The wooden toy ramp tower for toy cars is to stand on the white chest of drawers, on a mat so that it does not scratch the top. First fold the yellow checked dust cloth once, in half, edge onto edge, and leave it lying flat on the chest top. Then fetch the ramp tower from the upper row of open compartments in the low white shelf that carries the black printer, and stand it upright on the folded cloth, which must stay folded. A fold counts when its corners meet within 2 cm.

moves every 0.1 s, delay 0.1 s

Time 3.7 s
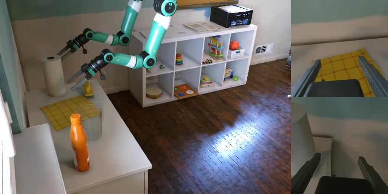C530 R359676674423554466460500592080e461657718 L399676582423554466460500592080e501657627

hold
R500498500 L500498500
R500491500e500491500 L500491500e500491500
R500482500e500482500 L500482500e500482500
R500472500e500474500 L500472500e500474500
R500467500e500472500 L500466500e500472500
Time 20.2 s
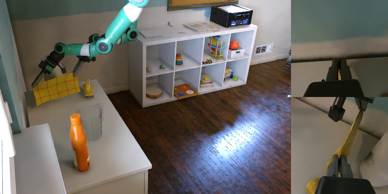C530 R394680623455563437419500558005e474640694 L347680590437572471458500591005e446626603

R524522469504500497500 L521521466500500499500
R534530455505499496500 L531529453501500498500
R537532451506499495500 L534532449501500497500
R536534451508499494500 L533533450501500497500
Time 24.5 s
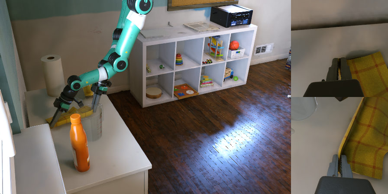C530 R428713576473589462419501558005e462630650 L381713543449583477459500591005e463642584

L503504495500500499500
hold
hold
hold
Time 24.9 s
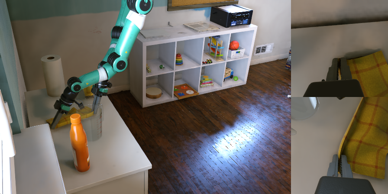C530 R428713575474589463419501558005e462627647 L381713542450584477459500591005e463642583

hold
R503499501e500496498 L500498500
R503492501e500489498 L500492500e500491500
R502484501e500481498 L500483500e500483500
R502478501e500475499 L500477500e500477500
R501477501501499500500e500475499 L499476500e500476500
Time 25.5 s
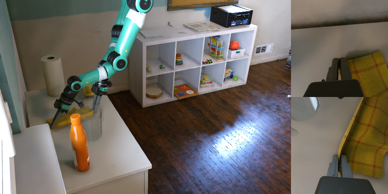C530 R429710575474589463419501558005e462622647 L382710542450584477459500591005e463638583

R501483501e500482499 L499483500e500482500
hold
hold
hold
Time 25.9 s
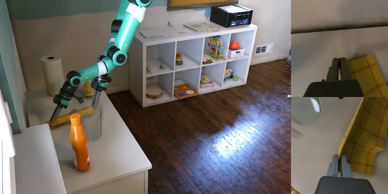C530 R429705575474590463418500558005e462618647 L382705542451584477459501591005e463633583

R501499500500500500500 L498497500500500501500
R498494503497500502500 L496492504499500502500
R495487508494500504500 L493485508499500504500
R493482513492500506500 L490480512498500505500
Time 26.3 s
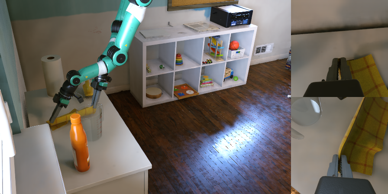C530 R428704575474589462418500558005e462619648 L381704542450583477459500591005e463633584

R490477517490500507500 L487476516498500506500
R486471523488501509500 L483470522497500508500
R481465530486500510500 L479465528496500510500
R478462536486500511500 L474461535495500511500
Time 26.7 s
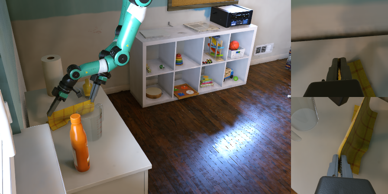C530 R424696580467581452419501558005e466630663 L377696548444579475458500591005e466635587

R474463541487500510500 L471462539495500511500
R471469545490500508500 L468469544496500510500
R469477549492500506500 L466477547497500507500
R467484551494500505500 L464483549498500505500
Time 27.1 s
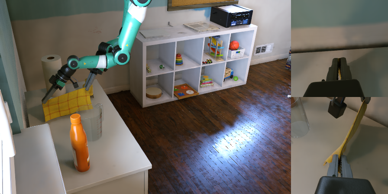C530 R416685593459571442418501558005e470638680 L368685560437572471458500591005e467636592

R466489552495500504500 L463487550
R467493551496500503500 L463492549
R468497549497501503500 L464496548500501500500
R470500546 L466500545501501498500
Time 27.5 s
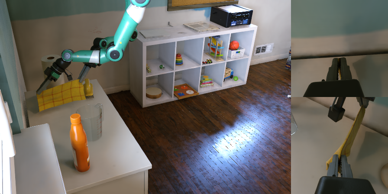C530 R404682609457566438418501558005e473640691 L357682576435570470458500591005e459633597

R473503542 L469502541502500496500
R479505535 L475503532503500495500
R485505526501500500500 L481503524502500495500
R492504516
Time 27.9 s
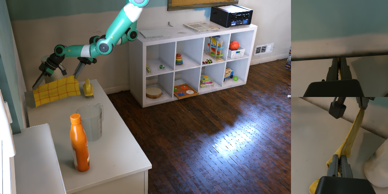C530 R395683621455564438419500558005e473640694 L348683589439574472458500591005e447626602

L494501506501500498500
hold
L498499500500500500500
L498499499
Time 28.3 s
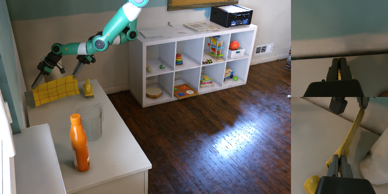C530 R394684624455565438419500558005e473640694 L346683591441576473458500591005e442622603

hold
hold
hold
hold
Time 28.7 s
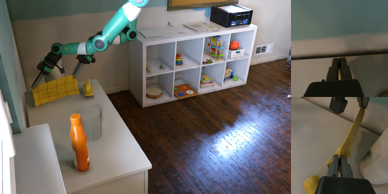C530 R394684624455565438419500558005e473640694 L346683591441576473459500591005e442622603

hold
hold
hold
hold
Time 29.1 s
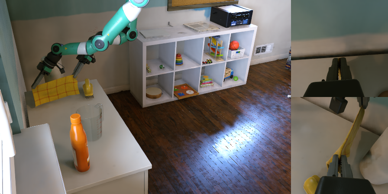C530 R394684624455565438419500558005e473640694 L346683591441576473459500591005e442622603

hold
hold
hold
hold
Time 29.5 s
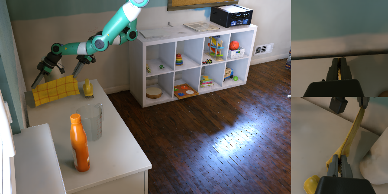C530 R394684624455565438419500558005e473640694 L346683591441576473459500591005e442622603

hold
hold
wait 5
R503507500502499498500 L499507498500500499500
R506514496504499497500 L502514494501500497500
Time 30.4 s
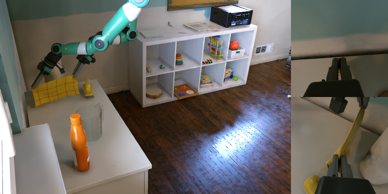C530 R394684624455565438419500558005e473640694 L346683591441576473459500591005e442622603

R516519481506500496500 L512519479501500497500
R527520465507500495500 L524519462501500498500
R537519452507500495500 L534517449501500498500
R541517446507499494500 L537516444
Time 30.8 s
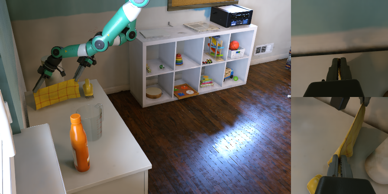C530 R397689619458569441419500558005e471640692 L350689587444579474459500591005e443623601

R541519446508499494500 L537518444501500498500
R539523448510499493500 L536522446501500496500
R536529452512500492500 L533528450502500495500
R533534457513500491500 L529533455502500495500
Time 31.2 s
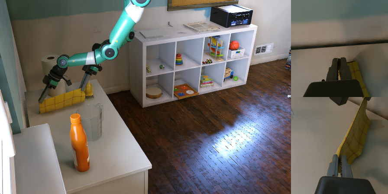C530 R409695602463576448419500558005e468638683 L362695569446581476459500591005e453630593

R528536463512500491500 L525535462502500496500
R524536470511499492500 L520535469501499497500
R518532478507499494500 L515532477
R514527485 L511527483
